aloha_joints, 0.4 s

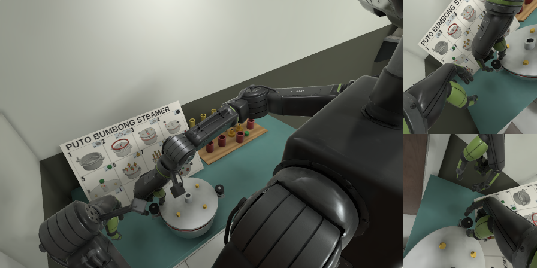R joints 75 -12 -93 80 53 -57 41, 382 262 929, 0 0 -100, 50 86 0, 15, tips 2 26 125, 27 68 126, 7 44 70, -10 41 63, -21 40 57. L joints 6 27 31 126 51 -108 -19, 370 367 971, 0 0 -100, -93 36 0, 36, tips 15 -21 124, 24 -72 125, 7 -72 125, -10 -40 66, -21 -39 60. Torso joints 463. Base. Camera 11 356 1470, 61 -49 -62, -66 -75 -6
[0.109, 0.476, 0.544, 2.203, 0.898, -1.885, -0.334, 0.37, 0.015, -0.021, 0.124, 0.024, -0.072, 0.125, 0.007, -0.072, 0.125, -0.010, -0.040, 0.066, -0.021, -0.039, 0.060, 1.317, -0.214, -1.628, 1.395, 0.920, -0.997, 0.710, 0.16, 0.002, 0.026, 0.125, 0.027, 0.068, 0.126, 0.007, 0.044, 0.070, -0.010, 0.041, 0.063, -0.021, 0.040, 0.057, 0.463, 0.000, 0.000, 0.000]

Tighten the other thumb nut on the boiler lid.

[0.109, 0.476, 0.544, 2.203, 0.898, -1.885, -0.334, 0.37, 0.015, -0.021, 0.124, 0.024, -0.072, 0.125, 0.007, -0.072, 0.125, -0.010, -0.041, 0.066, -0.021, -0.039, 0.060, 1.317, -0.214, -1.628, 1.395, 0.919, -0.997, 0.710, 0.00, 0.004, 0.040, 0.124, 0.027, 0.055, 0.124, 0.007, 0.044, 0.072, -0.010, 0.041, 0.065, -0.020, 0.040, 0.059, 0.463, 0.000, 0.000, 0.000]
